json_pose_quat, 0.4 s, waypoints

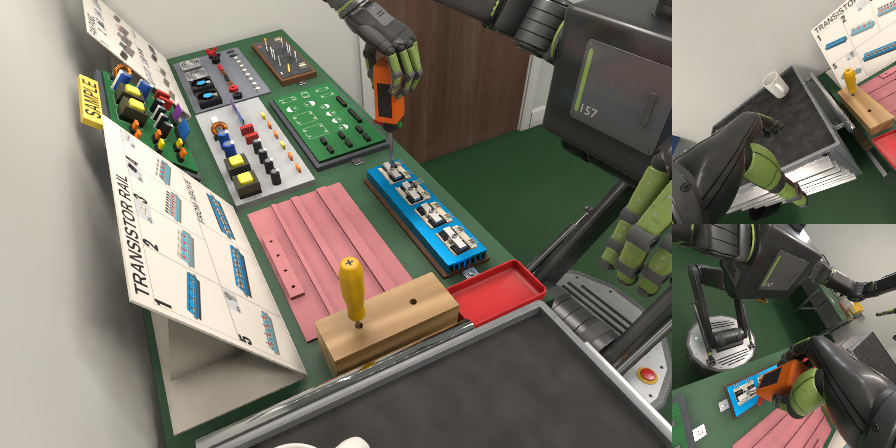R 376 -238 1021, 2 1 -100, -52 85 0, 36, tips 10 20 124, 23 70 125, 5 71 125, -13 70 122, -27 67 109. L 457 288 1124, 0 0 -100, -100 0 0, 96, tips 15 12 123, 21 -106 124, 4 -106 125, -13 -107 122, -28 -104 102. Base. Camera 814 425 1431, -30 -67 -68, -87 49 -10
{"right": {"position": [0.376, -0.238, 1.021], "rotation": [0.011, -0.270, 0.963, 0.002], "gripper": 0.036, "thumb": [0.010, 0.020, 0.124], "index": [0.023, 0.070, 0.125], "middle": [0.005, 0.071, 0.125], "ring": [-0.013, 0.070, 0.122], "little": [-0.027, 0.067, 0.109]}, "left": {"position": [0.457, 0.288, 1.124], "rotation": [0.001, 0.707, -0.707, 0.000], "gripper": 0.096, "thumb": [0.015, 0.012, 0.123], "index": [0.021, -0.106, 0.124], "middle": [0.004, -0.106, 0.125], "ring": [-0.013, -0.107, 0.122], "little": [-0.028, -0.104, 0.102]}, "base": [0.000, 0.000, 0.000]}

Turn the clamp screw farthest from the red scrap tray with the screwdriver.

{"right": {"position": [0.378, -0.239, 1.016], "rotation": [0.005, -0.422, 0.907, 0.000], "gripper": 0.020, "thumb": [0.010, 0.061, 0.108], "index": [0.021, 0.051, 0.120], "middle": [0.005, 0.060, 0.122], "ring": [-0.012, 0.059, 0.120]}, "left": {"position": [0.457, 0.289, 1.124]}, "base": [0.000, 0.001, -0.001]}
